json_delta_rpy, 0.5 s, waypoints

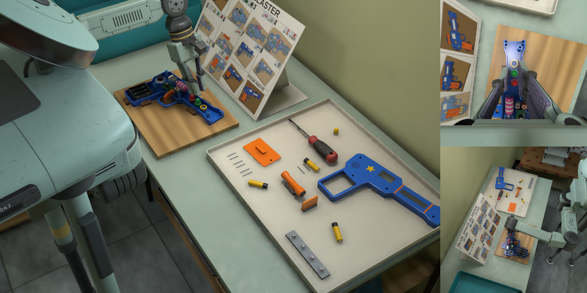R 606 214 96, 2 -34 -94, -100 -6 0, 16. Base. Camera -41 -734 1004, 43 56 -71, 78 -62 -3

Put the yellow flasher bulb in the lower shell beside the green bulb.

{"arm": {"position": {"x": 99.6, "y": -155.4, "z": 13.2}, "rotation": {"roll": 8.7, "pitch": 0.2, "yaw": 0.0}, "grip": 0.22}}
